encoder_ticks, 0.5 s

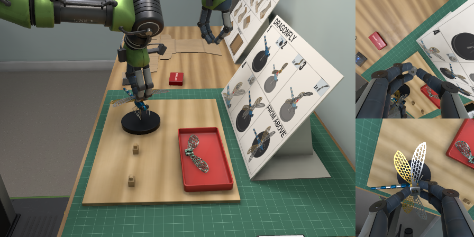R joints -16 15 66 37 -92 74, 494 -37 110, 0 -4 -100, 50 -87 3, 14, tips 0 -15 145, 12 16 147, -12 16 147. L joints -7 35 52 28 -56 134, 715 104 210, 0 0 -100, 73 -69 0, 5, tips 0 11 144, 12 -13 145, -12 -9 145. Torso joints 841. Base. Camera 569 -835 544, 3 84 -54, 100 -4 0
1862,2216,2799,2464,1006,2891,14,0,-15,145,12,16,147,-12,16,147,1970,2443,2637,2361,1415,3571,5,0,11,144,12,-13,145,-12,-9,145,841,0,0,2048

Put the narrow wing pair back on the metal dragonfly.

1863,2218,2791,2464,1010,2887,1,0,-3,140,12,5,143,-12,5,143,1970,2443,2637,2361,1415,3571,0,0,-5,136,12,4,137,-12,-1,142,841,0,0,2048
